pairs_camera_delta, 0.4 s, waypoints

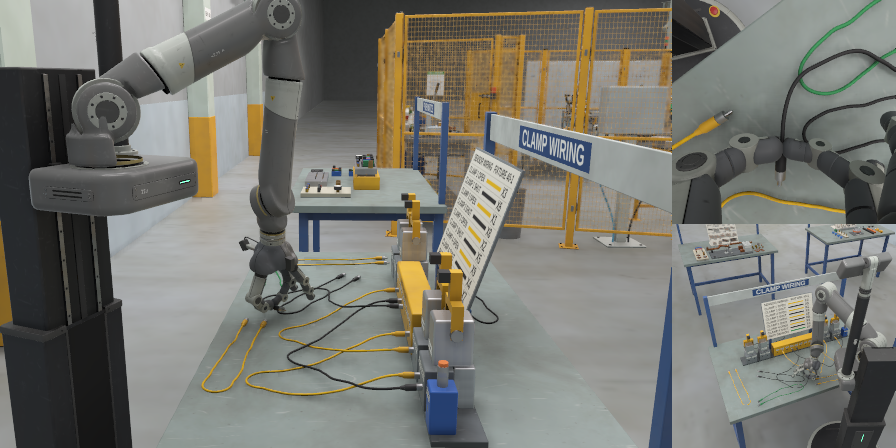R -154 200 1504, -4 92 40, 64 -28 72, 0, tips 0 -13 158, 30 107 170, 0 8 160, -30 105 171. Base. Camera 1409, 0 -97 -22

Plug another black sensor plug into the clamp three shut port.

position x=+16 y=-52 z=-35 rotation rx=+0.3 ry=+0.0 rz=+0.3 thumb thumb_x=+0 thumb_y=+5 thumb_z=-2 index index_x=+0 index_y=-11 index_z=+6 middle middle_x=+0 middle_y=-7 middle_z=-4 ring ring_x=+0 ring_y=-8 ring_z=+4 | base forward=+0 left=+0 turn_left=+0.0
